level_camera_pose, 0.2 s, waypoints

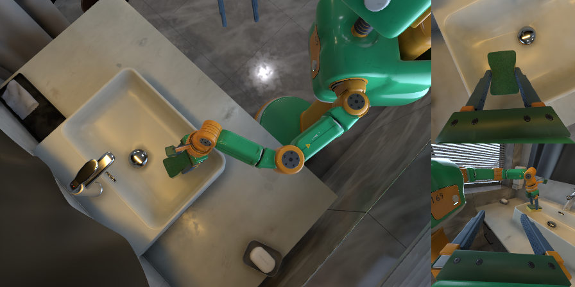R 61 804 512, 15 18 -97, -99 2 -15, 80. L -117 952 122, -41 89 -19, -43 0 90, 51. Camera 1109, -1 98 19, 100 1 0
R515701378515518403401502485080 L471738281459589481457500590051

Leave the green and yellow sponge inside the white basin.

L466748281457589481459500591050
